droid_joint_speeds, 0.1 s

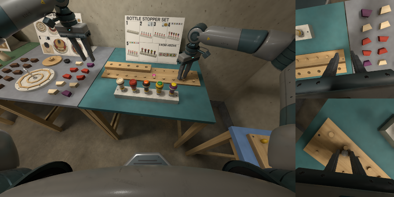R joints 97 40 -98 95 -85 86 -153, 643 -234 23, 0 0 -100, -46 89 0, 38. L joints 102 47 -87 87 -83 102 -146, 653 339 152, 0 0 -100, 13 99 0, 42. Torso joints 581. Base. Camera 130 0 471, 59 0 -80, 0 -100 0

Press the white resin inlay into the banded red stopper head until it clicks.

[0.00, 0.00, 0.00, 0.00, 0.00, 0.00, 0.00, 0.70, 0.00, 0.00, 0.00, 0.00, 0.00, 0.00, 0.00, 0.67, 0.000, 0.000, 0.000, 0.00]
